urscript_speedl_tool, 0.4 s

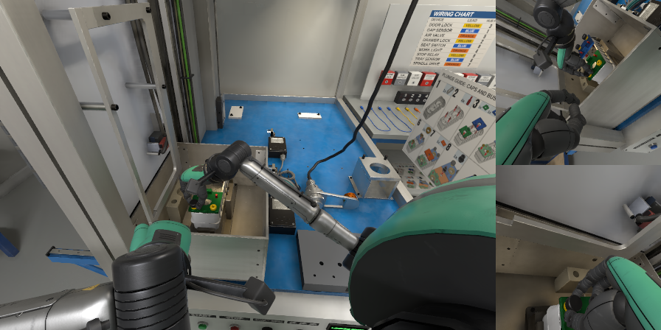R -139 459 442, -11 99 1, -82 -9 56, 8, tips 16 31 125, 16 63 126, 6 44 69, -10 40 61, -21 41 55. L -128 364 198, -35 93 7, 4 9 -100, 0, tips 33 -78 95, 29 -110 121, 5 -40 64, -10 -37 59, -22 -38 54. Base. Head -36 36. Camera 1437, 1 60 80, 100 -2 0

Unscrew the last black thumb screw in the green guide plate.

speedl(in_tool([0.004, 0.000, 0.002, -0.13, -0.36, -1.83]), a=5) # right
rq_move(255) # right
set_thumb([0.000, 0.000, 0.000]) # right
set_index([0.000, 0.000, 0.000]) # right
set_middle([0.000, 0.000, -0.006]) # right
set_ring([0.000, 0.003, -0.006]) # right
set_little([-0.001, 0.001, -0.005]) # right
speedl(in_tool([0.000, 0.000, 0.000, 0.00, 0.00, 0.00]), a=5) # left
rq_move(255) # left
set_thumb([0.000, 0.000, 0.000]) # left
set_index([0.000, 0.000, 0.000]) # left
set_middle([0.000, 0.000, 0.000]) # left
set_ring([0.000, 0.000, 0.000]) # left
set_little([0.000, 0.000, 0.000]) # left
set_base([0.000, 0.000, 0.000])
set_head([0.00, 0.00])
